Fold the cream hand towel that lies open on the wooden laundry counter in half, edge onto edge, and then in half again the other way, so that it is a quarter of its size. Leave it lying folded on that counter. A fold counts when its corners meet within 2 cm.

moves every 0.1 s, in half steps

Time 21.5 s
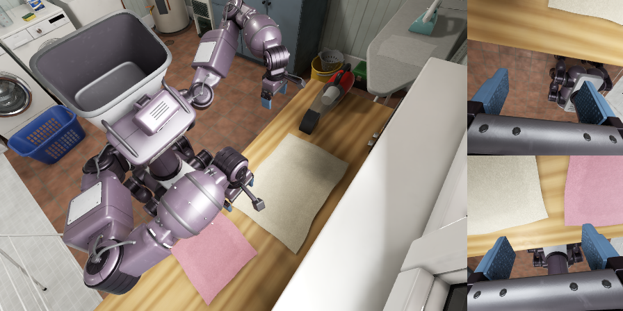C556 R484666324501600500435501424094e417633269 L522663426500600500435500424094e490615506

hold
R504502498500508500500 L506502492500492500500
R510504497500518500500 L516506482500480500500
R517506495500530500500 L526510470500468500500
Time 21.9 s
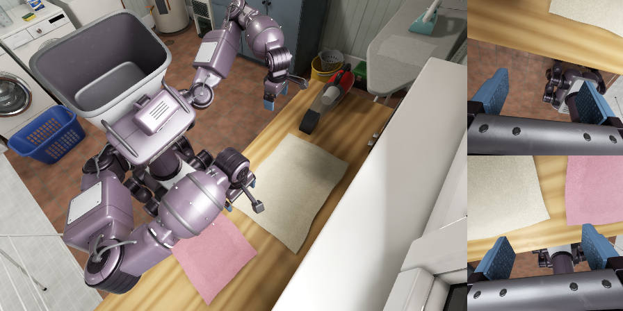C556 R485667323501600500428501430094e417633270 L524663423500600500443500418094e493616505

R523506493500540500496 L534510460500460500496
R525506491500546500500 L539512454500452500500
R526510493500550500500 L544514451500448500500
R529510492500554500500 L545514449500446500500
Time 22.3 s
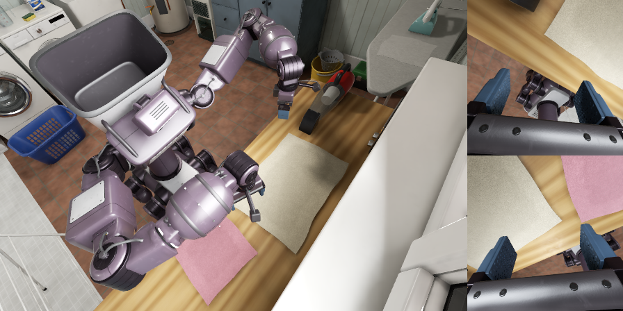C556 R491668322501600500408501460090e420633271 L533666413500600501477501403090e507623497

R529510492500554500496e514492511 L546514447500444500496
R529510492500554500500 L545516446498442499500e581602442
R527508491500554500500 L545516446498444499500e565588439
R527508491500552500500 L545512446500444500500
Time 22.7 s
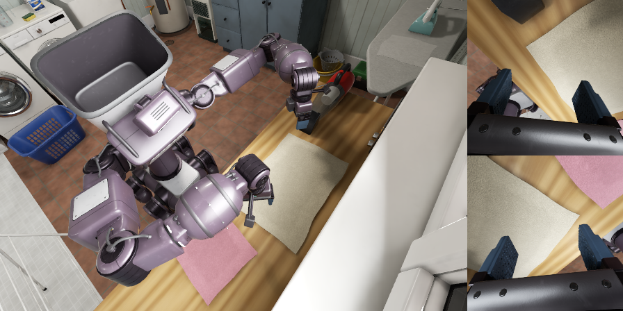C556 R497670320500600500400500501086e423632274 L543669401500600500519500402086e525644485

R527508491500552500496 L544514448500444500496
R529510492500554500500 L545516449500444500500e532534444
R529510492498554499500 L546516447500444500500e526518444
R525508491497550500500 L541512451500448497500e521508448
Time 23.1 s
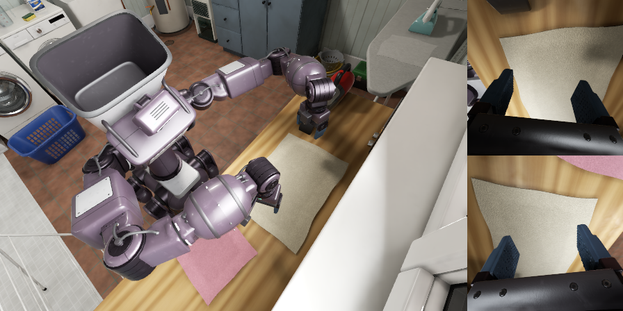C556 R503672318500600500408500540082e426632276 L553672390499600500558500419082e533653472

R522510492499544502500 L538514458501454498500e516504457
R519506495500534500500 L532510466500462500500e512502466
R512504497500526500497 L523506475498472499497
R508502499500516500497 L515502484498484499497
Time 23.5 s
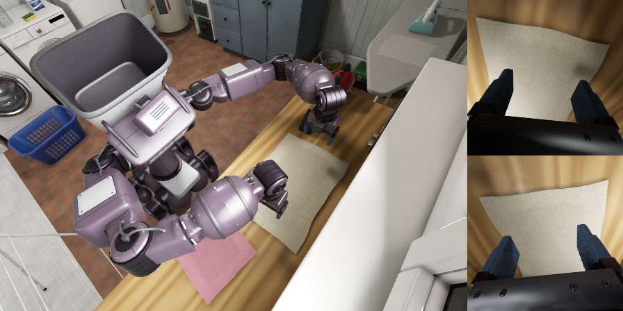C556 R507674317500600500421500561082e429632278 L559674383500600500577500437082e536654463

R504502498501506498497 L505502494500494500497
R501500498501502498497 L501502498500498500497
hold
hold
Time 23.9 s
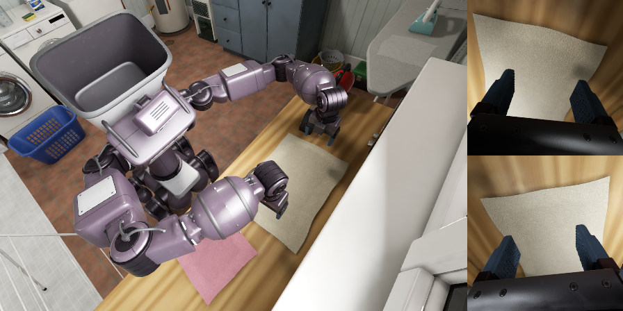C556 R507674317500600500422500563079e429632278 L560674382500600500578500438079e537654462

L499500502
R500502500
hold
hold
R500504500 L500504500
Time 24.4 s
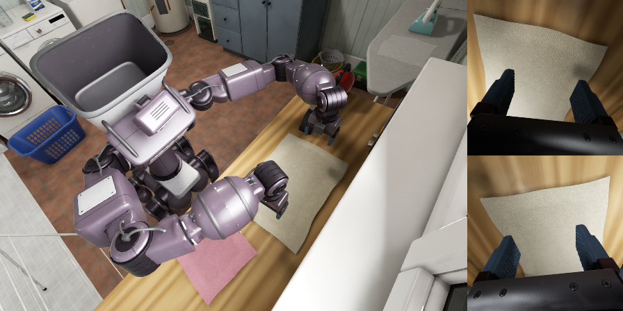C556 R507674317500600500422500563079e429632278 L560674383500600500578500438079e536654462

R497528498500502500500 L500528503500504500500
R497556495499504502500 L502556504500506500500
R496580492499508502500 L504580508500508500500
R496588492500508500500 L504588508500508500500
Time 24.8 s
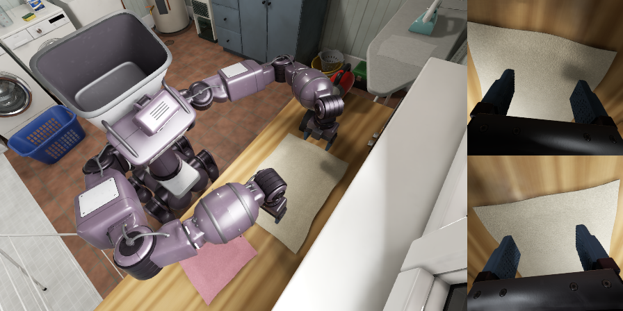C556 R507685316500600500424500565079e429638277 L560685383500600500576500435079e536657465

R493576492500506500500 L501576508500506500500
R494556495500506500500 L499556504498506499500
R498530499 L500530503
R500510500
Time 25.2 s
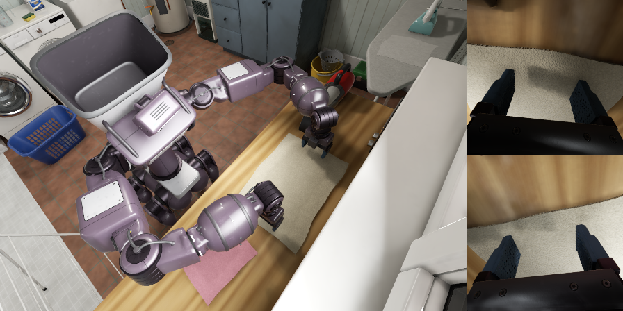C556 R506698315499600500427500568079e429644275 L560698384500600500573500432079e535661468

L500500500
hold
R500504500 L500504500
R502518501500498500500 L500516500502498501500
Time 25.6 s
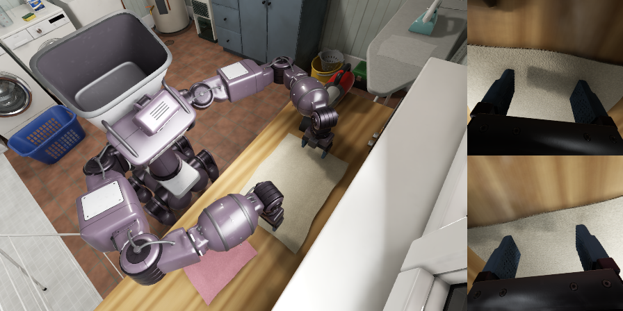C556 R506698315500600500427500568079e429644275 L560698384500600500573500432079e535661468

R502534504 L498530499502496501500
R503536502500498500500 L500534497
R502528501 L501526498
R502516501 L500514500
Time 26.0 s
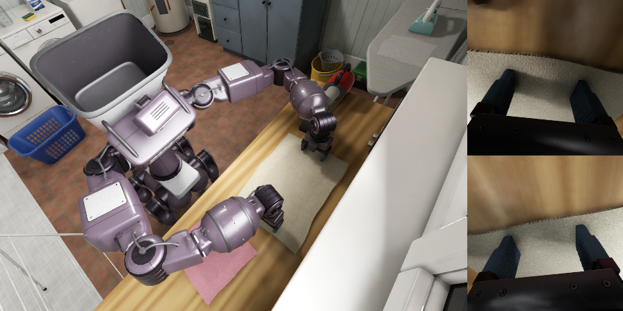C556 R506704315500600500426500567079e430648275 L560703384500600500574500433079e535663468

R502512501 L500512500500500500500
R502512501 L500510500
R500510500500500500490 L500508500500500500490
R500508500500500500490 L500508500500500500490
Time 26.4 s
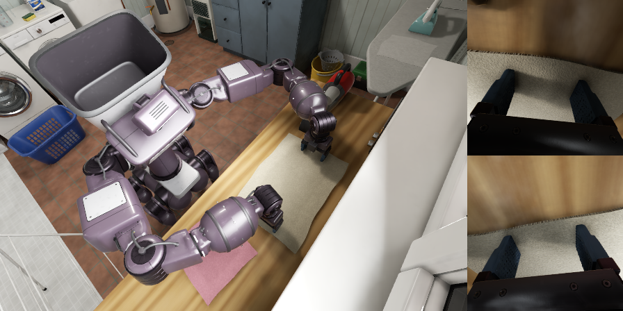C556 R506705315501600500426501567079e430648275 L560703384501600500574499433079e535663467

R500506500502500501490 L498508499500500500490
R498506499 L498506499
L498504496
R498504496
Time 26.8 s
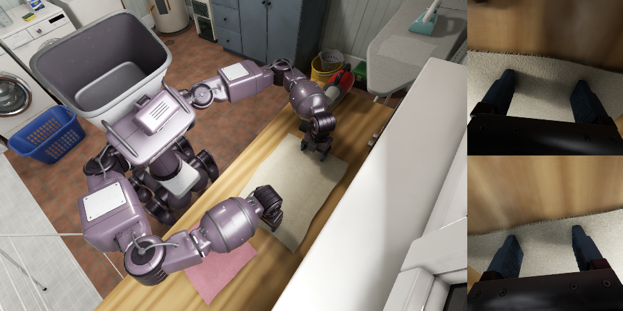C556 R506705315501600500426500567069e430648275 L560703384501600500574500433079e535663467

R498504496499500502490 L498504496499500502500
R498504496499500502490 L498504496
R498504496500500500490 L497504498500500500490
R497504495 L497504498500500500490
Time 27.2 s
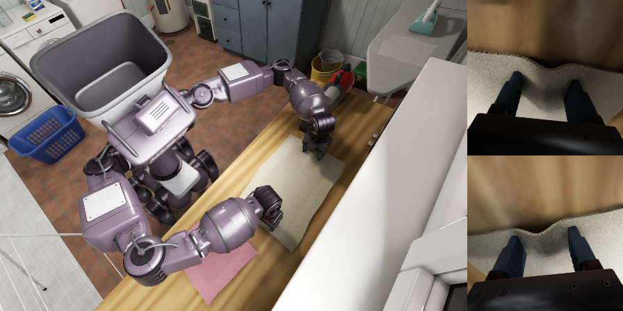C556 R506705315501600500426501567059e429648274 L559703383500600500574500433059e535664467

R495506496502500501490 L500504497500500500490
R497506498500500503490 L500504497500500500490
R498506496499500502490 L500506497500500500490
R498506496499500502490 L500506497499500502490
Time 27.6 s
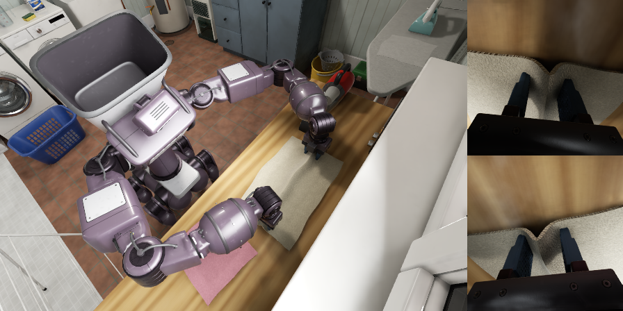C556 R505705314501600500426500567039e429648274 L559703383501600500574499433040e535664467

R498506499500500500490 L498506499500500500490
R498508499502500501490 L500506500502500501490
R498506499502500501490 L500506500502500501490
R500506500499500502490 L501506498500500500490
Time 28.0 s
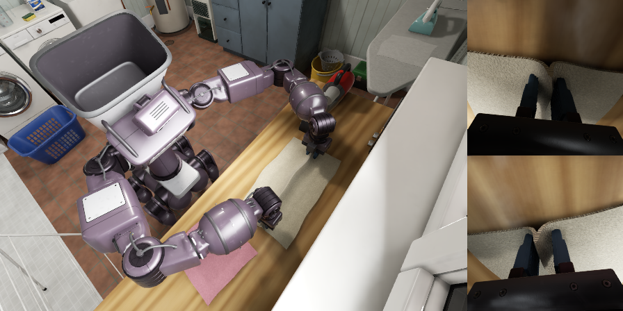C556 R505705314501600500426500567020e429648274 L559703383500600500574500433020e535664466

R500506500499500502490 L500506500500500500490
R500506500500500500490 L502506501500500500490
R498506499500500500494 L503506500500500500494
R498498499500500503495 L503498500500500500495
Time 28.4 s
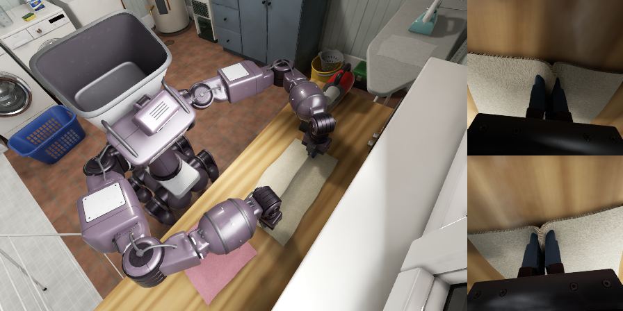C556 R505705314501600500426500567006e429648274 L559703383500600500574500433006e535664467

R498476499 L502476501
R501448498 L503448500
R502424497 L504422498499500502500
R511418489497498498490 L515416491498498499500
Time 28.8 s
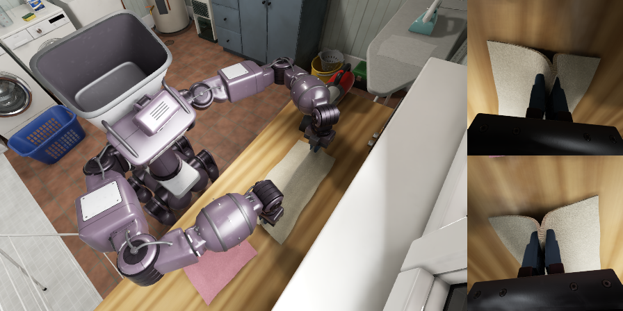C556 R506692314500600500426500567006e428643274 L560690383500600499574499433006e536661466

R532424472492496491500 L535424474493496492500
R549430460488494486500 L554430461488494486500
R556430455487492484500e511462521 L559430457487492484500e509484456
R553434458487494484500 L554434461487492484490
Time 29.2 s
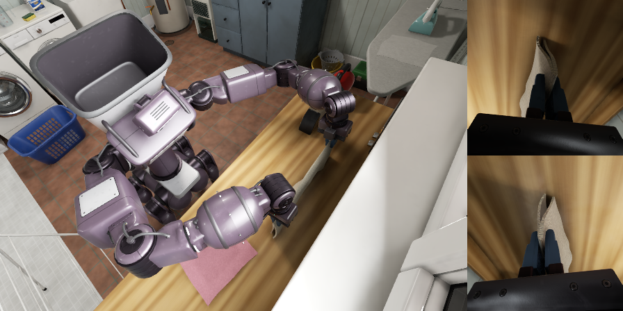C556 R515678307508599493423511563005e430635278 L569676376508599492576489437006e538658457

R544446463488494486500 L546446465488494486500
R531466474492496491500 L534466473493496489500
R518486484 L518486486
R505494494497500498500
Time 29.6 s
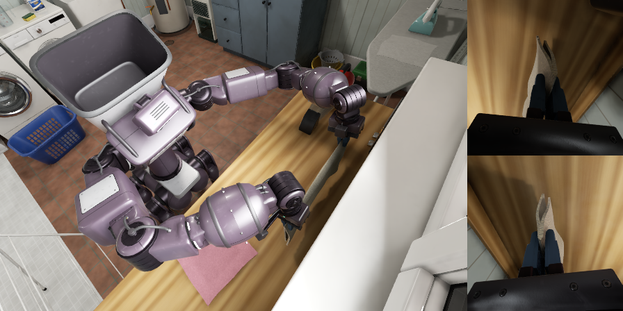C556 R522669301515598488423520561005e432632281 L576667370515598487577480440005e539656451

R499498502
L502500501
hold
hold
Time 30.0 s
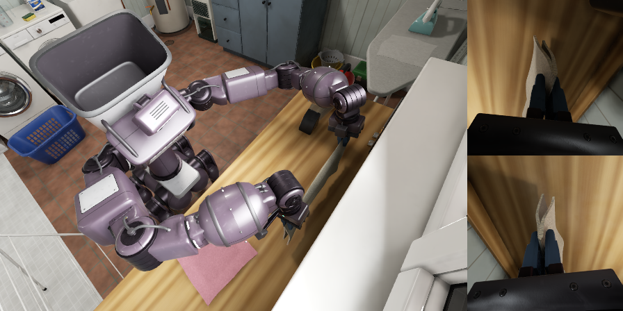C556 R522669301516598487423520560005e432632281 L576667370515598487577480440005e539656451

R498500499
hold
hold
hold
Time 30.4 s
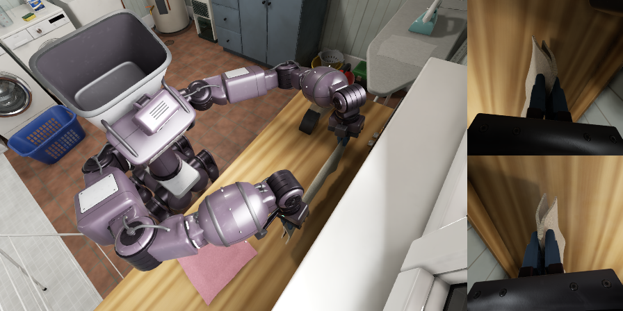C556 R522669301516598487423520560005e432631281 L576667370516598487577480440005e539656451

hold
hold
hold
hold
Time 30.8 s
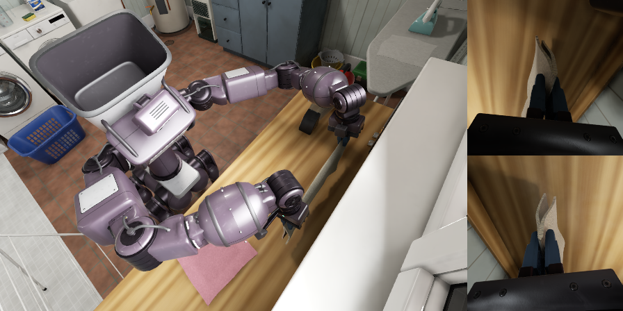C556 R522669301516598487423520560005e432632281 L576667370516598487577480440005e539656451

hold
hold
hold
R491516505495500493500 L492516507495500493500
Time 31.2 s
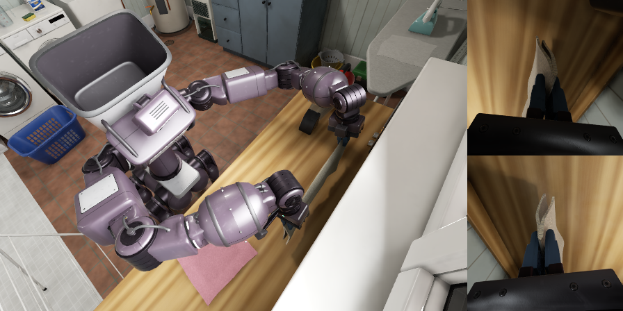C556 R522669301516598487423521560005e432632281 L576667370516598487577479440005e539656451

R483532512490500487500 L483532515490500487500
R472546519484500482500 L473546522485500480500
R466554524482500478500 L465552528480500477500
R458558531480500477500 L457554535479500476500
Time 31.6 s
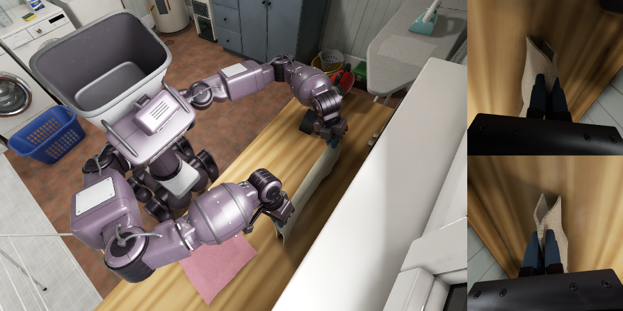C556 R516678305528593478427536558005e426633276 L571676374528593478574464443005e536657466

R453554534479500476500 L452552539479500476500
R449552536478500473500 L448550540480500474500
R448552538480500474500 L445548541481502475500
R446550539480500477500 L445548541482502478500
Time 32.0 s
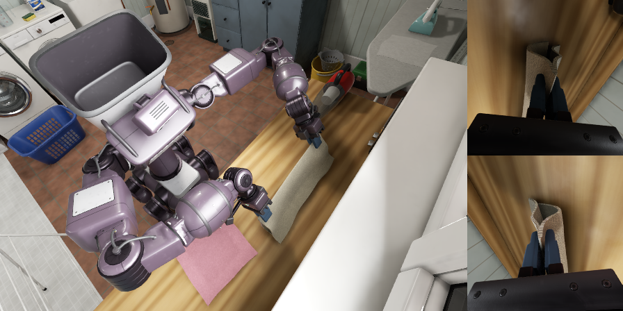C556 R505690314547580463437559549005e422636272 L559688384547580463563440451005e526649485

R446548539482500478500e506514499 L447548542483502479500
R453542534485500480500 L450542537485502483500
R463532527488500486500 L458534531487500487500
R476522517492500491500 L476522521492500491500e481474511
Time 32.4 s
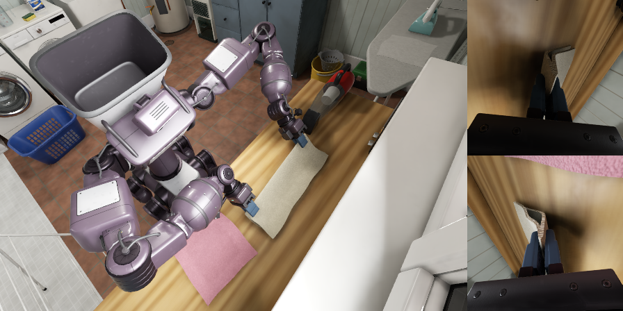C556 R495698321556570456445572543005e424639272 L550697391556570456555428457005e518636492

R487512510 L489512514497500495500e491494511
R493506505497500498500 L494506508498500496500e497506508
R492504504497500498500 L493504505497500498500e498508506
R493506502497500498500 L492506504e498506506
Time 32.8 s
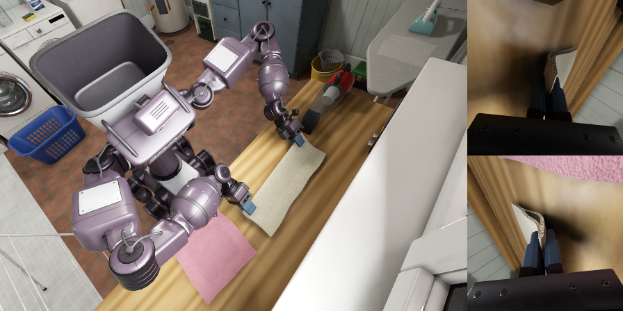C556 R493700323558568455446573541005e425641273 L548698392558568454553426459005e516636494

L496504502498500499500
hold
hold
hold
hold
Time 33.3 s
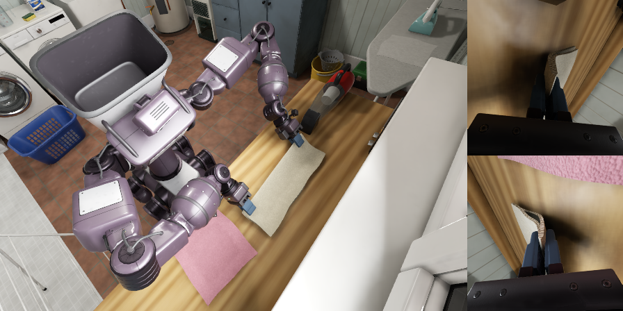C556 R493700323558567455446574541005e425641273 L548698392558567454553426459005e516636495

R500500500500502500521 L500500500500500500521
hold
hold
hold
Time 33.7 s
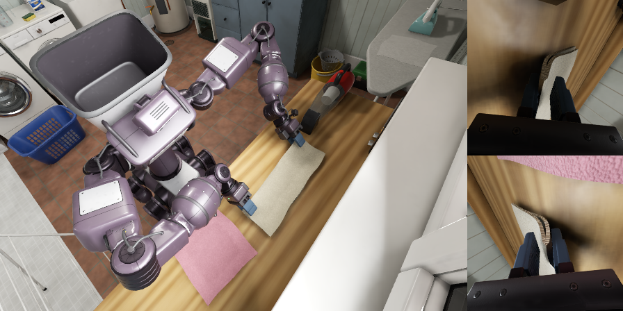C556 R493700323558568454447574542026e425641273 L548698392558567454553426459026e516636495

hold
R495494503 L492490507
R488486509 L479472517500500500503
R480474515 L468456518503504500500
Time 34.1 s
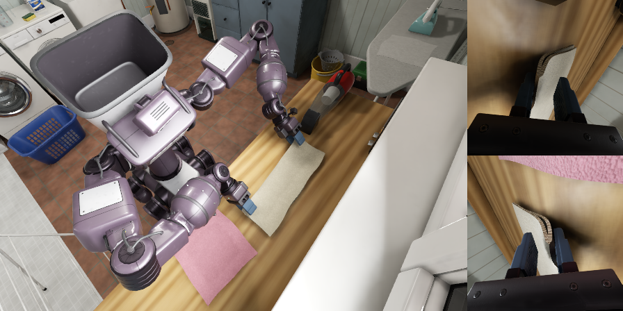C556 R492699324558567454447574541026e425640273 L546695394558567454553426459029e514634497

R474466517 L464452510507512501508
R471466511502500504500 L467458494514524501500
R467466500508500509500e472468491 L470464474522536502508
R461466488513500516500 L473466463526544503500
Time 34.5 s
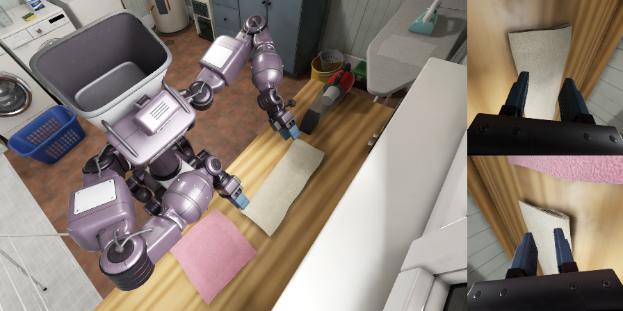C556 R487692326557569455445572542026e422635272 L539687394551572453547430446044e510631499

R459468475515502520500 L474468462529546502508
R458470469517502521500 L473468463529546502500
R459470468518502522500 L471468462526546503508
R459470468518504522500 L471468462526546503500
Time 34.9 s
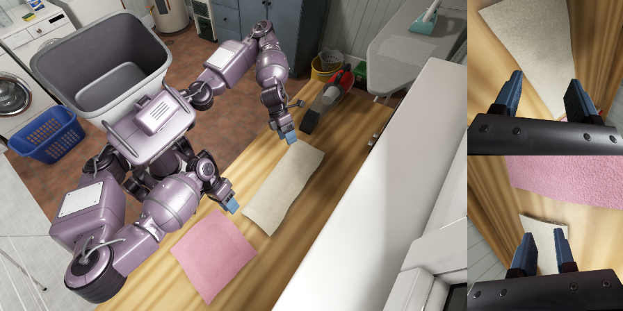C556 R477684320544583465435556552026e408630266 L532679385531584455522448418061e518635492

R459468468518504522500 L473468463528546504508
R459470468518502522500e437486483 L473468463528544504500e546516435
R458470469518502522500e437484486 L473468466529544502508e543510429
R458468469518502522500 L473466466529546502500
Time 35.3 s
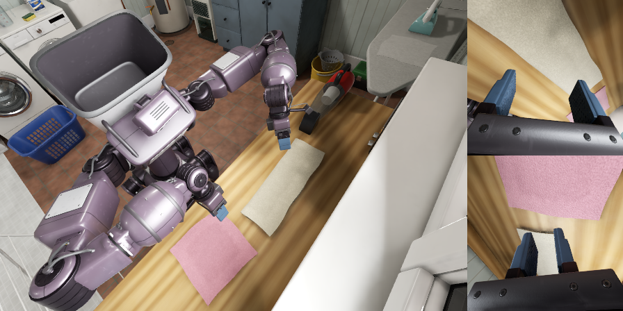C556 R469678313530592475429539559026e394627262 L527672378516592464496465407076e528639479

R458468469518502522500 L473468466528546504508
R459470468520504523500 L474470465528544504500
R459468468518504522500 L474466465526544503506
R461468472518502519500 L476468469524542501500
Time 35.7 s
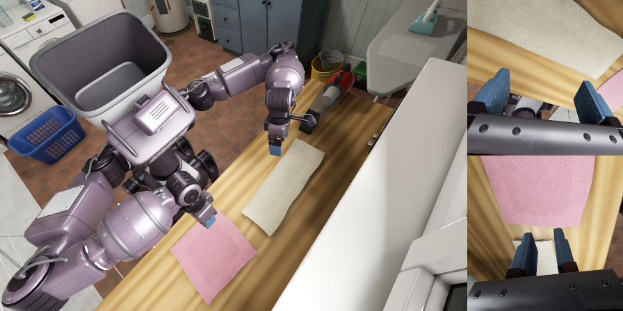C556 R460671306514598488426518565026e383626260 L521665370504598482464484408091e535641460

R466472476515502517500 L480472474522536502503
R473478479512502514500 L483478479519528502500
R480484484509500512500 L490484484514522501500e503488454
R487490490507500508500 L493490489509514502500
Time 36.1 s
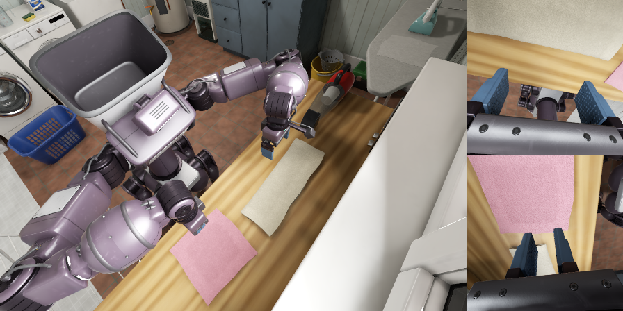C556 R453665301502600498425503567026e376626259 L517659365500600497442497419094e538640446

R494496498
hold
L502502501500500500500
hold
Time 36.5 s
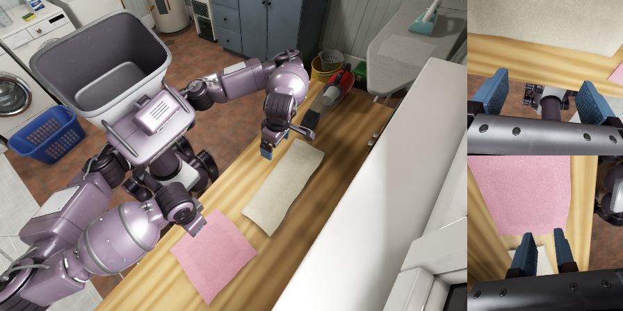C556 R451665300500600500425499567026e376626259 L516658364499600500438499421094e538639445

hold
L504514495
L510534487
L516556480
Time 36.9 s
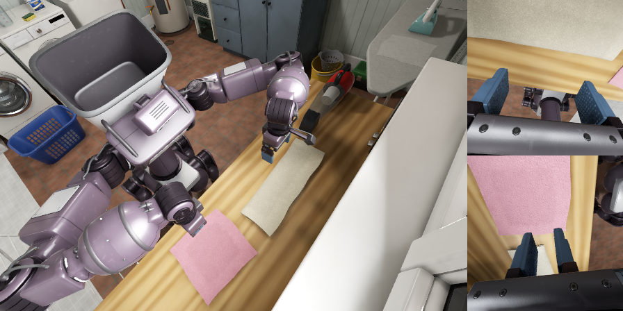C556 R451665300500600500425500567026e376626259 L518663362499600500438499421094e538641444

R501500498 L521570473
L523578470498502499500
L525580471
L523580475
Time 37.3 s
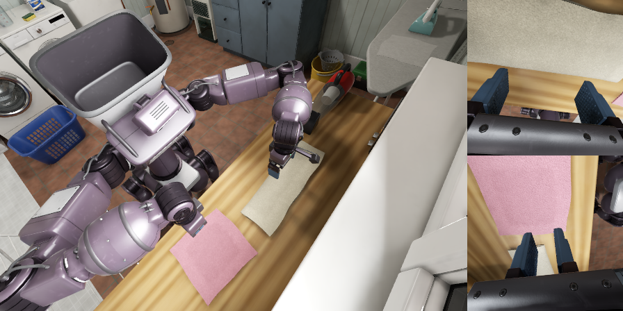C556 R452665300500600500425500567026e376626259 L522678357499600500438499422094e539649441

L517578478e504530485
Re499492502 L511568486500502500500e502524491
L505552494e501520496
L501532498
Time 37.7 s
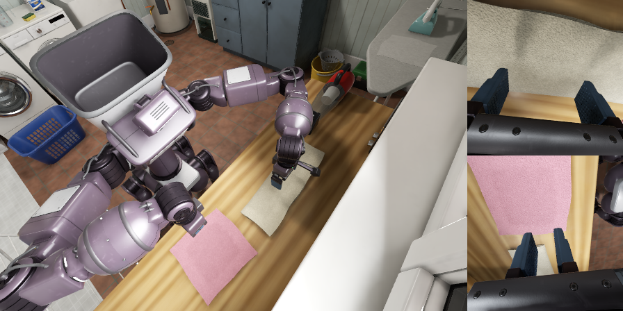C556 R452664300500600500425500567026e376625259 L525694353499600500437499422094e540655439

hold
hold
L500500500
hold
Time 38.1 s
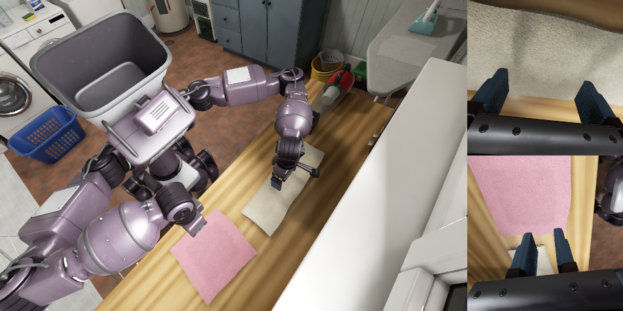C556 R452665300500600500425500567026e375626259 L525695353499600500437499422094e540655439

L500512500
L501530498
L501536498
L501530498
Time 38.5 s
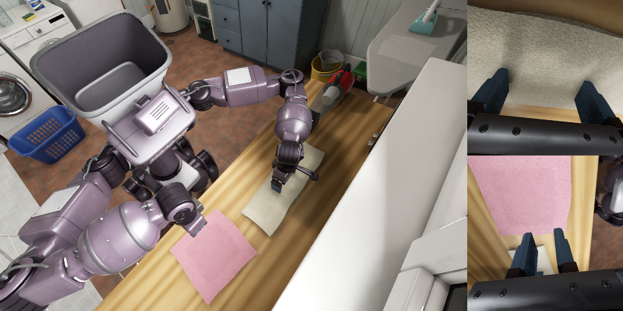C556 R452665300500600500425499567026e376626259 L525700353499600500437499422094e540658439

L500520500
L500514500
hold
L500510500502500501493
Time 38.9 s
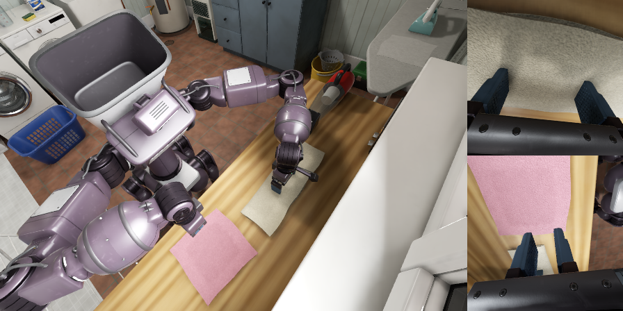C556 R451665300500600500425500567026e375625259 L525702353500600500437500422094e540659439

hold
L499508502499500502490
L498508503499500502490
L498508503502500501490
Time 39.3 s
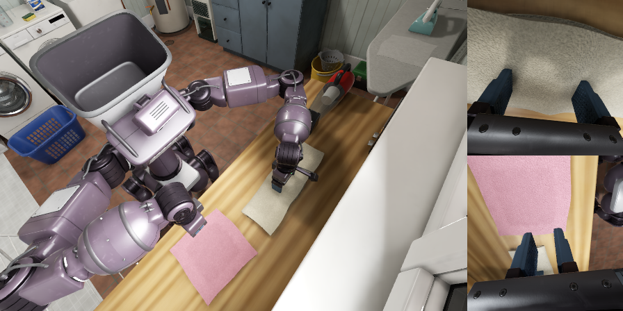C556 R452665300500600500425499567026e376626259 L525702353500600500437500422084e540659439

L496506502502500501490
L496506502499500502490
L496506502499500502490
L496506502500500503490
